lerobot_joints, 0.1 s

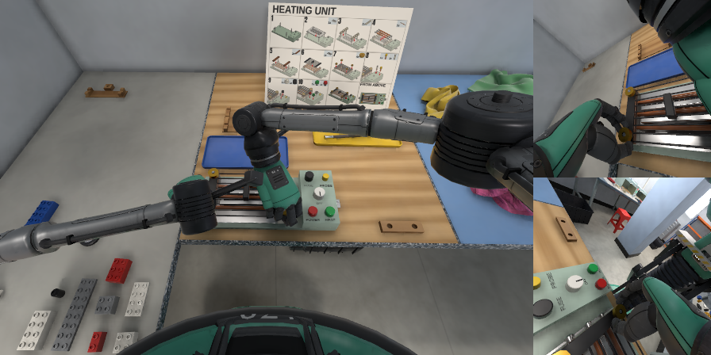R joints 76 14 -98 80 99 -104 -139, 355 -39 866, 0 0 -100, -88 -48 0, 23, tips 15 28 124, 23 66 125, 6 66 125, -10 40 66, -21 39 59. L joints 41 47 -75 130 11 -102 102, 357 137 866, 0 0 -100, -87 -49 0, 23, tips 15 -27 125, 24 -65 126, 6 -65 126, -10 -40 66, -21 -39 60. Torso joints 317. Base. Head 0 52. Camera 98 0 1363, 57 0 -82, 0 -100 0
{"right_j1.pos": 76.0, "right_j2.pos": 13.7, "right_j3.pos": -98.0, "right_j4.pos": 80.3, "right_j5.pos": 99.0, "right_j6.pos": -104.1, "right_j7.pos": -139.2, "right_grip.pos": 24, "right_thumb_x.pos": 15.1, "right_thumb_y.pos": 28.2, "right_thumb_z.pos": 124.1, "right_index_x.pos": 23.4, "right_index_y.pos": 66.5, "right_index_z.pos": 124.7, "right_middle_x.pos": 6.1, "right_middle_y.pos": 66.4, "right_middle_z.pos": 124.8, "right_ring_x.pos": -10.1, "right_ring_y.pos": 40.3, "right_ring_z.pos": 65.6, "right_little_x.pos": -21.3, "right_little_y.pos": 39.4, "right_little_z.pos": 58.8, "left_j1.pos": 40.7, "left_j2.pos": 46.9, "left_j3.pos": -75.3, "left_j4.pos": 130.0, "left_j5.pos": 11.4, "left_j6.pos": -101.7, "left_j7.pos": 102.1, "left_grip.pos": 24, "left_thumb_x.pos": 15.4, "left_thumb_y.pos": -26.6, "left_thumb_z.pos": 124.7, "left_index_x.pos": 23.6, "left_index_y.pos": -65.1, "left_index_z.pos": 125.6, "left_middle_x.pos": 5.9, "left_middle_y.pos": -64.5, "left_middle_z.pos": 125.6, "left_ring_x.pos": -9.7, "left_ring_y.pos": -40.3, "left_ring_z.pos": 66.3, "left_little_x.pos": -21.0, "left_little_y.pos": -38.7, "left_little_z.pos": 59.7, "t1.pos": 317.5, "forward.pos": 0.0, "left.pos": 0.0, "turn_left.pos": 0.0, "pan.pos": -0.1, "tilt.pos": 52.1}

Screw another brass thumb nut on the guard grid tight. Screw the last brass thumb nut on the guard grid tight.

{"right_j1.pos": 75.8, "right_j2.pos": 14.0, "right_j3.pos": -97.7, "right_j4.pos": 80.4, "right_j5.pos": 99.3, "right_j6.pos": -103.8, "right_j7.pos": -138.1, "right_grip.pos": 22, "right_thumb_x.pos": 14.9, "right_thumb_y.pos": 27.4, "right_thumb_z.pos": 124.4, "right_index_x.pos": 23.7, "right_index_y.pos": 63.0, "right_index_z.pos": 125.0, "right_middle_x.pos": 6.4, "right_middle_y.pos": 62.0, "right_middle_z.pos": 125.1, "right_ring_x.pos": -10.1, "right_ring_y.pos": 40.8, "right_ring_z.pos": 65.6, "right_little_x.pos": -21.2, "right_little_y.pos": 39.4, "right_little_z.pos": 60.1, "left_j1.pos": 40.8, "left_j2.pos": 47.7, "left_j3.pos": -75.6, "left_j4.pos": 130.5, "left_j5.pos": 11.2, "left_j6.pos": -100.3, "left_j7.pos": 101.0, "left_grip.pos": 6, "left_thumb_x.pos": 15.4, "left_thumb_y.pos": -33.1, "left_thumb_z.pos": 123.7, "left_index_x.pos": 23.6, "left_index_y.pos": -61.9, "left_index_z.pos": 125.7, "left_middle_x.pos": 5.9, "left_middle_y.pos": -61.0, "left_middle_z.pos": 125.1, "left_ring_x.pos": -9.7, "left_ring_y.pos": -40.1, "left_ring_z.pos": 65.4, "left_little_x.pos": -20.7, "left_little_y.pos": -38.7, "left_little_z.pos": 59.7, "t1.pos": 317.5, "forward.pos": 0.0, "left.pos": 0.1, "turn_left.pos": 0.0, "pan.pos": -0.1, "tilt.pos": 52.0}
